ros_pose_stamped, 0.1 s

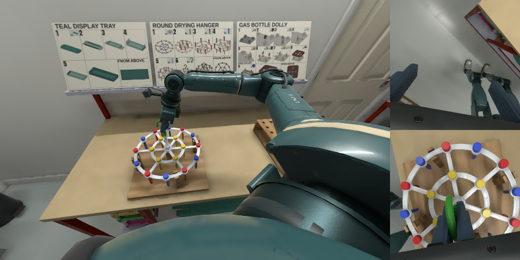R 504 -195 1054, 17 30 -94, 86 -51 0, 7. L 405 398 1162, 0 0 -100, 0 -100 0, 110. Base. Head -37 42. Camera 95 -50 1413, 59 -45 -66, -61 -79 0
right_pose: {position: {x: 0.5041, y: -0.1947, z: 1.0541}, orientation: {x: -0.855, y: -0.489, z: -0.151, w: 0.087}}
right_gripper: {position: 0.0073}
left_pose: {position: {x: 0.4047, y: 0.3984, z: 1.1620}, orientation: {x: 1.000, y: 0.001, z: 0.001, w: 0.000}}
left_gripper: {position: 0.1100}
base: {forward: 0.0000, left: 0.0000, turn_left: 0.000}
head: {pan: -0.653, tilt: 0.728}

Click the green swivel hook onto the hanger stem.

right_pose: {position: {x: 0.5036, y: -0.1955, z: 1.0511}, orientation: {x: -0.856, y: -0.489, z: -0.147, w: 0.086}}
right_gripper: {position: 0.0000}
left_pose: {position: {x: 0.4058, y: 0.3981, z: 1.1618}, orientation: {x: 1.000, y: 0.001, z: 0.000, w: 0.000}}
base: {forward: 0.0000, left: 0.0001, turn_left: 0.000}
head: {pan: -0.652, tilt: 0.728}
